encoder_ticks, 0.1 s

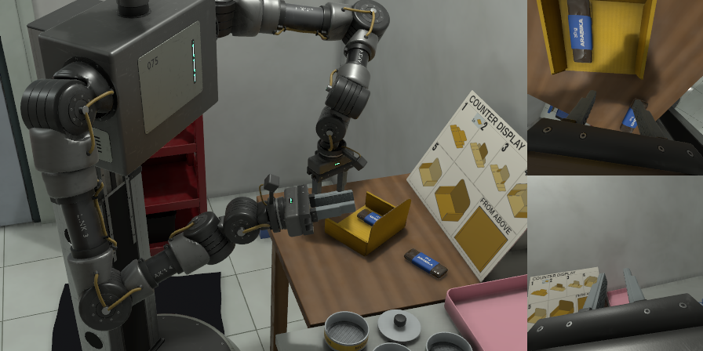R joints 13 14 -46 120 20 -20 3, 543 -26 319, 85 47 23, 46 -88 10, 30. L joints 79 44 -110 123 -71 -22 140, 381 283 78, 1 1 -100, -45 -89 -1, 66. Torso joints 804. Camera 910 -1063 1142, -38 72 -57, 88 47 1
2194,2209,1525,3412,2278,1821,2078,30,2943,2545,800,3444,1241,1796,3641,66,804

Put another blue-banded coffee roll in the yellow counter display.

2194,2210,1526,3412,2278,1820,2079,30,2944,2508,733,3565,1244,1720,3741,66,803
